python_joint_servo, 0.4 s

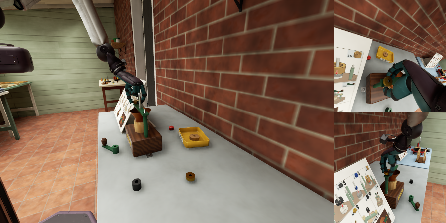R joints -3 55 -28 115 -161 14 -152, 466 -217 188, -1 0 -100, 56 -83 0, 30, tips 15 24 124, 24 69 125, 6 69 126, -10 40 66, -21 39 60. Torso joints 917. Base. Camera 98 -793 348, 67 68 -31, 71 -71 -2
arm.servo_j([-0.051, 0.961, -0.480, 2.015, -2.811, 0.243, -2.653])
arm.gripper.move(0.030)
arm.move_thumb(0.015, 0.024, 0.124)
arm.move_index(0.024, 0.069, 0.125)
arm.move_middle(0.006, 0.069, 0.126)
arm.move_ring(-0.010, 0.040, 0.066)
arm.move_little(-0.021, 0.039, 0.060)
torso.move(0.917)
base.move(0.000, 0.000, 0.000)

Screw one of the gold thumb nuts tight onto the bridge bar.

arm.servo_j([0.031, 0.929, -0.409, 2.033, -2.881, 0.307, -2.702])
arm.gripper.move(0.008)
arm.move_thumb(0.015, 0.035, 0.122)
arm.move_index(0.023, 0.061, 0.124)
arm.move_middle(0.006, 0.061, 0.123)
arm.move_ring(-0.010, 0.040, 0.065)
arm.move_little(-0.021, 0.039, 0.059)
